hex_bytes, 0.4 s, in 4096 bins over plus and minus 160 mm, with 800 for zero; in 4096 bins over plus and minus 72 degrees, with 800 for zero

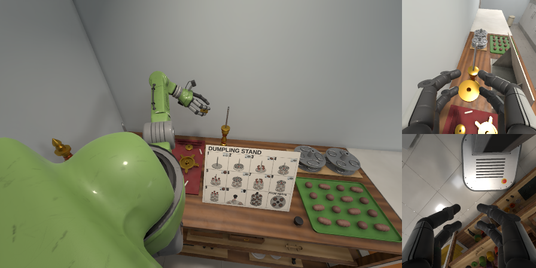R 238 849 -117, 0 100 0, -64 0 77, 29, tips 18 -23 147, 18 23 146, -18 23 146, -18 -23 147. L 22 444 690, 82 57 5, 6 0 -100, 30, tips 19 23 146, 18 -23 147, -18 -26 147, -18 26 147. Base. Head 50 42. Camera 1591, 0 67 74, 100 0 0

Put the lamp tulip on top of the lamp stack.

800800800800800800C44800800800800800800800800800800800800B2D83E80E76B7FD866C2B80080080080080080080081B7F28007E57F2800800800800800
